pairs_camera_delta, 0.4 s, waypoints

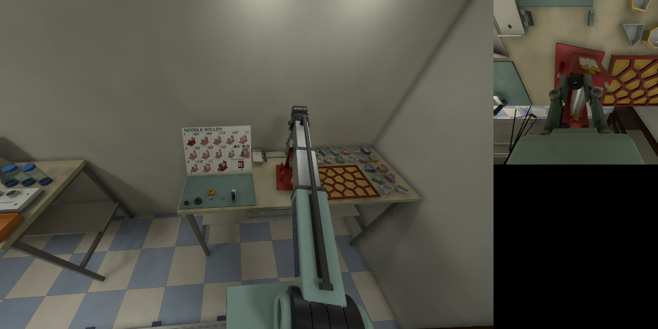R 264 -96 993, 0 72 69, 99 -7 7, 26. Base. Camera 791, 0 -72 -69

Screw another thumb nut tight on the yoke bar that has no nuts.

position x=+0 y=+0 z=+0 grip=+11
